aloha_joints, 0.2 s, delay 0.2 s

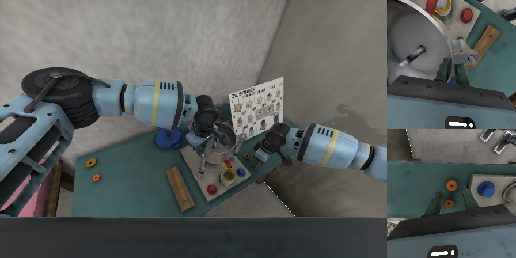R joints 84 55 -92 98 73 -71 4, 457 -315 55, 0 1 -100, -68 74 0, 47. L joints 113 6 -108 90 96 -73 121, 441 -32 183, 0 0 -100, -63 78 0, 18. Torso joints 474. Base. Camera 146 0 634, 67 0 -74, 0 -100 0
[1.971, 0.099, -1.883, 1.564, 1.672, -1.267, 2.117, 0.17, 1.462, 0.952, -1.598, 1.711, 1.277, -1.246, 0.067, 0.42, 0.474, 0.000, 0.000, 0.000]

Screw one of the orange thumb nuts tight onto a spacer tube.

[1.971, 0.101, -1.883, 1.566, 1.671, -1.266, 2.118, 0.17, 1.444, 0.943, -1.603, 1.698, 1.261, -1.231, 0.069, 0.42, 0.475, 0.000, 0.000, 0.000]
